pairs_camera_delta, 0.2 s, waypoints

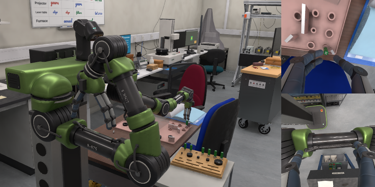R -153 78 833, -3 96 29, 88 17 -45, 126, tips 0 -75 146, 12 74 147, -12 74 147. L 356 177 2012, 1 92 38, 41 -35 84, 26, tips 0 22 145, 12 -21 147, -12 -21 147. Base. Camera 1586, 3 -96 -29

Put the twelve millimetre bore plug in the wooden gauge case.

R: position x=+0 y=+0 z=+0 rotation rx=+0.1 ry=+0.0 rz=-0.1 | L: position x=-1 y=+14 z=+5 index index_x=+0 index_y=+0 index_z=+0 middle middle_x=+0 middle_y=+0 middle_z=+0 | base forward=+0 left=+0 turn_left=+0.0
